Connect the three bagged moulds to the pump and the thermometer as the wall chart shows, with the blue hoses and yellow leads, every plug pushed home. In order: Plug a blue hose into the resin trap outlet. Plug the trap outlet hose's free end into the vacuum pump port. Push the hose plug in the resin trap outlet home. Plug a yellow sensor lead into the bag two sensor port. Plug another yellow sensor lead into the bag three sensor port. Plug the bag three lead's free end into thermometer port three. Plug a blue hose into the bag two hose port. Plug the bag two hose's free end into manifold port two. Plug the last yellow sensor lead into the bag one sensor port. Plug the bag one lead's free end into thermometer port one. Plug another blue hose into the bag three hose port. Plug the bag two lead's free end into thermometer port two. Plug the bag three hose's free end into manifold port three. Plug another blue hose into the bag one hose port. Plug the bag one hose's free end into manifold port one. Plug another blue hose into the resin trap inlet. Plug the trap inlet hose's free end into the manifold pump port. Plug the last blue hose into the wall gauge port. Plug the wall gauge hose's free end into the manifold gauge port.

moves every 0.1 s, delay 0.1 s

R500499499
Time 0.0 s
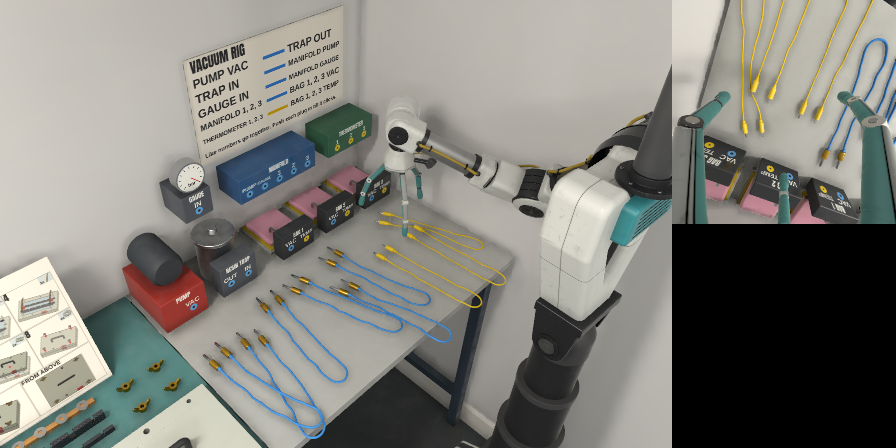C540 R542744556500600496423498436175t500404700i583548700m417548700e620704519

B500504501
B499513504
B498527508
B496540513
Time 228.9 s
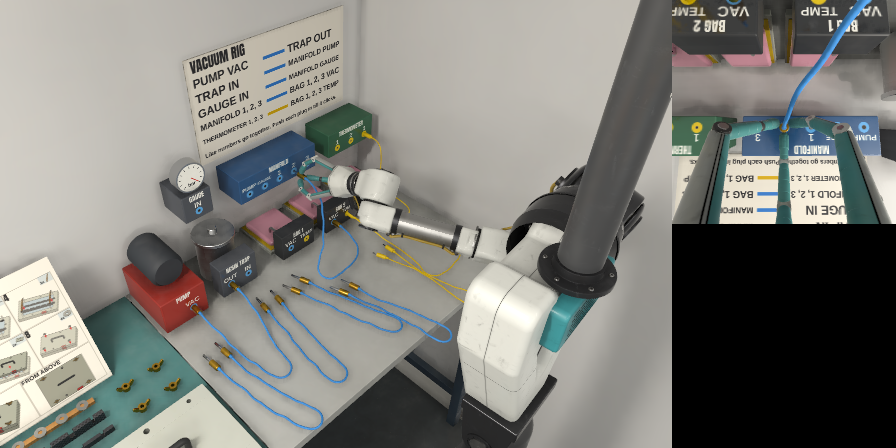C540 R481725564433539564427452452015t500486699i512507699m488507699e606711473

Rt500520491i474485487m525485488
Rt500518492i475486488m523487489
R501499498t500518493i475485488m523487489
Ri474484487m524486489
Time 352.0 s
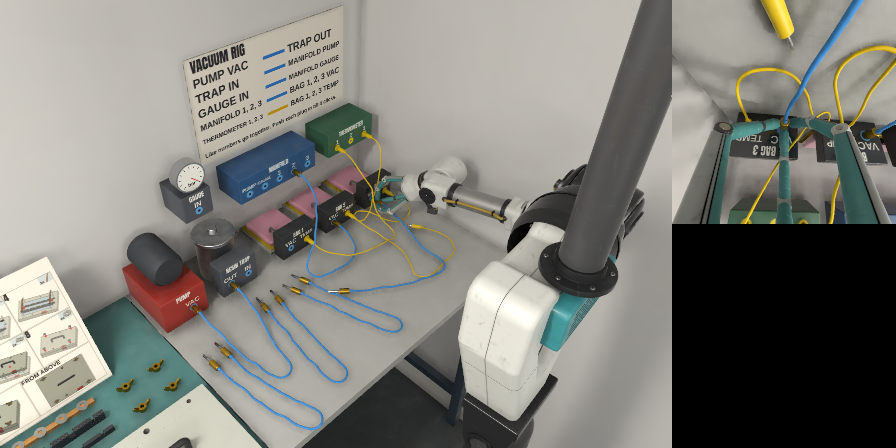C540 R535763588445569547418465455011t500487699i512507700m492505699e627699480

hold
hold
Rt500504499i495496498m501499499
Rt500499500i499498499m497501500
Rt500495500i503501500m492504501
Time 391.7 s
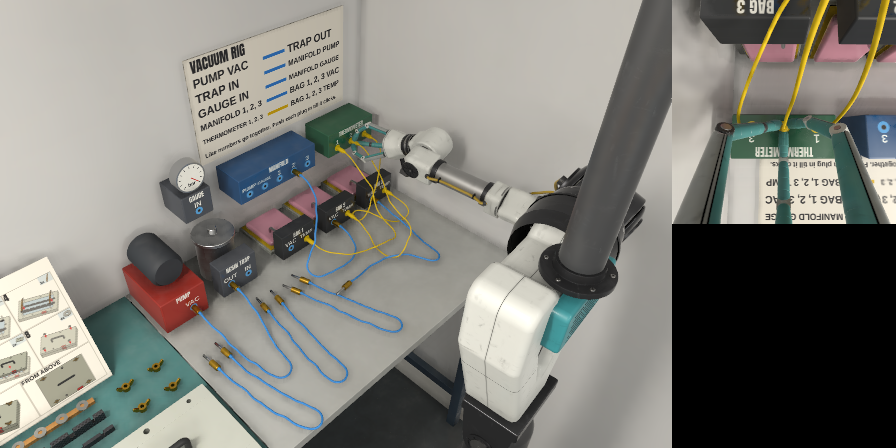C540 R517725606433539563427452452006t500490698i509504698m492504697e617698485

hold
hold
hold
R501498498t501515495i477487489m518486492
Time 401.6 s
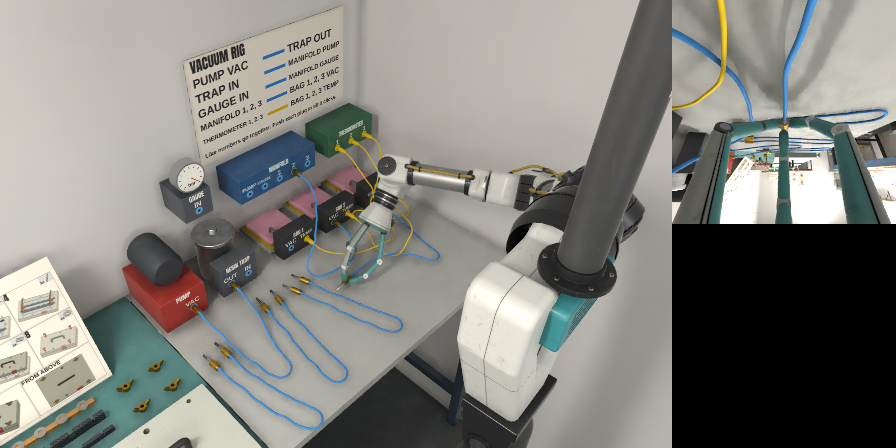C540 R512763511458572444544462418012t500487699i511508699m491504699e612687495

R498471507500510501500
R497469511500511500500e516486505
R495469515500512501500e513485505
R494468518500513501500
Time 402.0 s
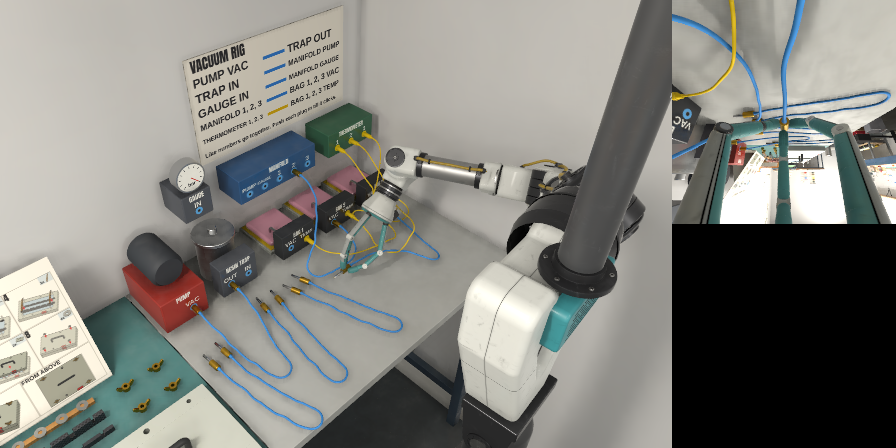C540 R511754514452572449536463414012t500487699i512508699m491504699e618684496

R495470518500514501500
R495471517500515501500
R496472517500517501500
R497471517500518501500
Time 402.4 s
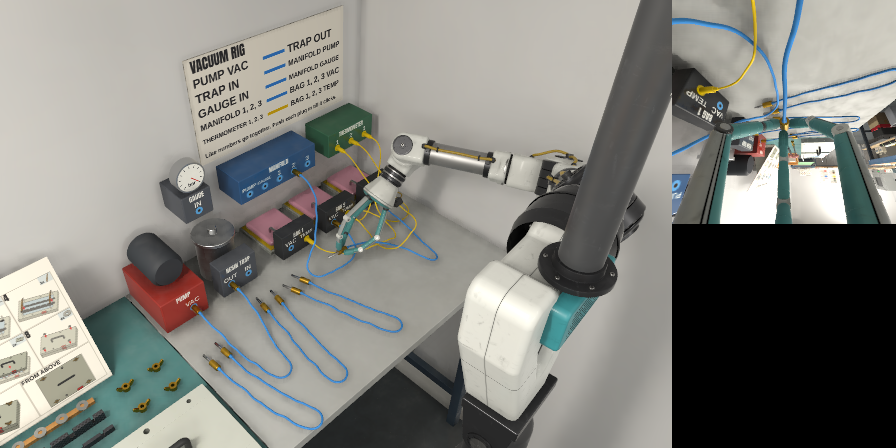C540 R508745520445571457522463410012t500487699i512508699m491504699e623679497

R497471519500519501500
R497471519500519501500m501501500
R496472521500519501500
R496473521500519501500
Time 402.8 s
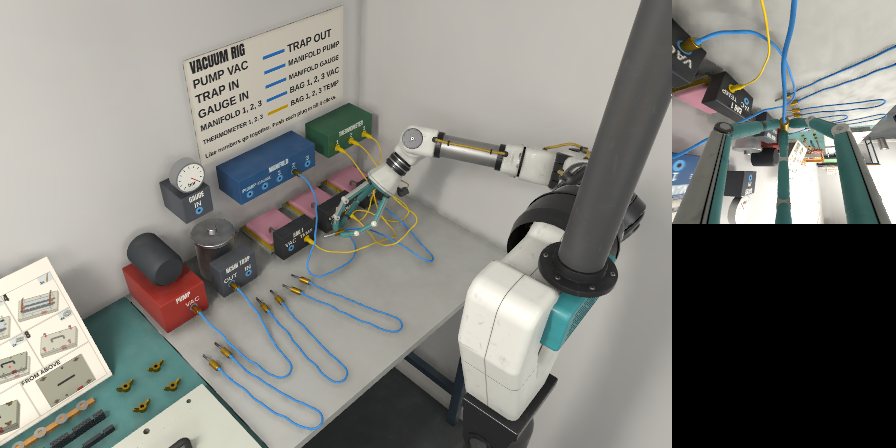C540 R507736527436571470503463407012t500487699i512508699m491504699e629675497

R496475521500519501500
R497478521500519501500
R496481521500519501500
R496484520501519501500
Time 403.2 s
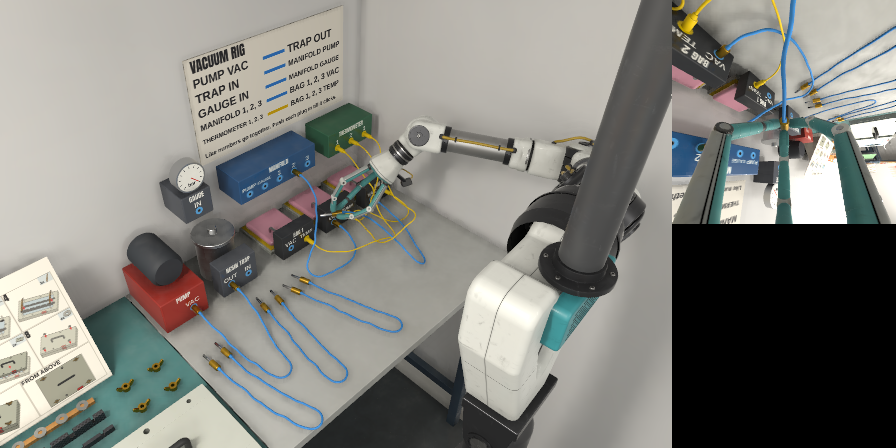C540 R505728535431570484484463409012t500487699i512508699m491505699e633671497

R496488519501519501500
R496491517501519501500
R497494516500519501500
R498495514500519502500
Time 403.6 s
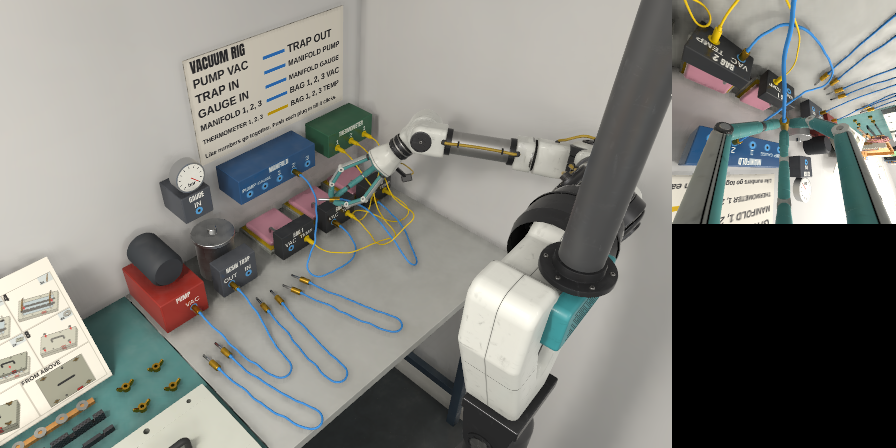C540 R503724543428570499465463414012t500487699i512507699m491505699e634671497

R500495514500519502500
R501495513501519502500
R501495513501519501500
R501496513500519501500
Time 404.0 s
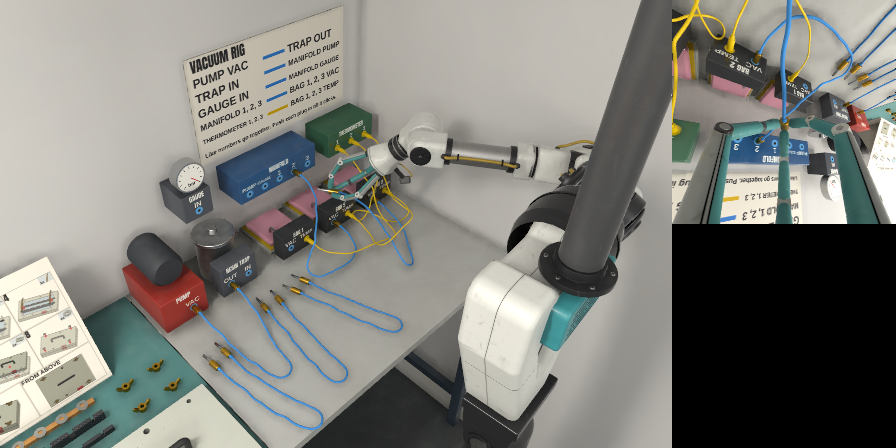C540 R503722549429569515448462424012t500487699i512507699m491505699e635673496

R500497513500519501500
R499497513500519501500
R497498512501519501500i494493497m500499500
R495497513501519501500
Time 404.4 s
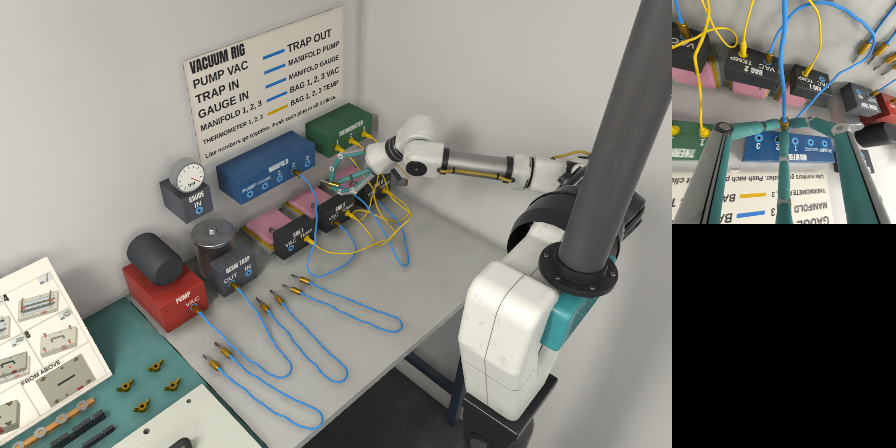C540 R503722555433568529433461437012t500487699i512507699m491505699e633679493

R492498513501519501500
R489497514500519501500
R486498515500515500500
R483499517500511500500
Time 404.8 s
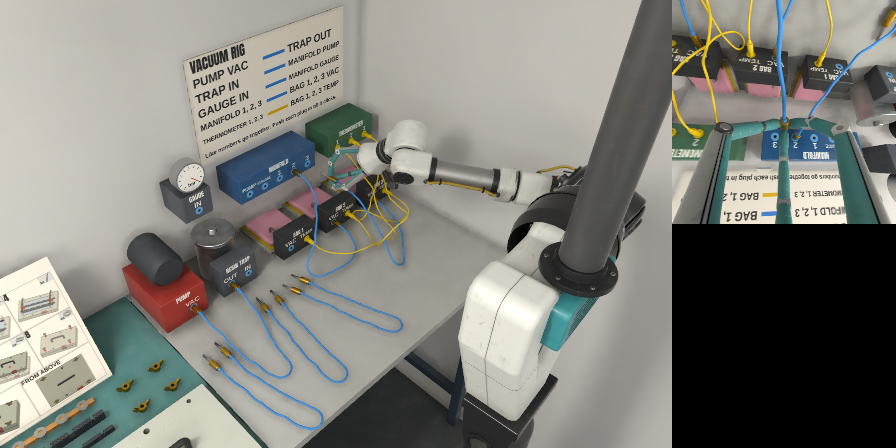C540 R501721561440567543422461452012t500487699i512507699m491505699e625687491

R481500519501507500500
R481501518501505500500
R484500515
R488499511500502500500
